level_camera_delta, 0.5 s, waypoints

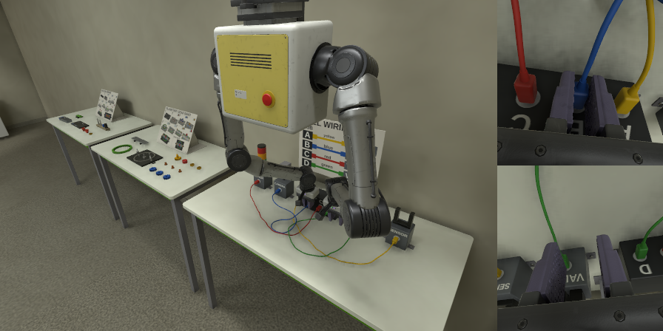R 313 748 912, 13 98 15, -73 0 68, 34. L 239 820 1121, 12 98 13, -73 0 69, 15. Base. Camera 876, -3 47 88, 100 6 0

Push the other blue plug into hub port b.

R502499502500500500500 L506498506501499498485 B500500500
